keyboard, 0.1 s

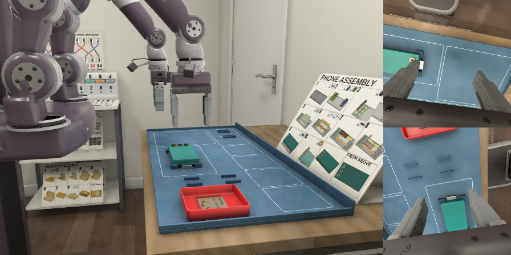R -2 162 779, 1 100 0, -99 1 -17, 70. L -115 165 1073, 0 100 0, -17 0 99, 94. Base. Camera 324, 0 22 97, 100 1 0

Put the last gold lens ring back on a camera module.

esc
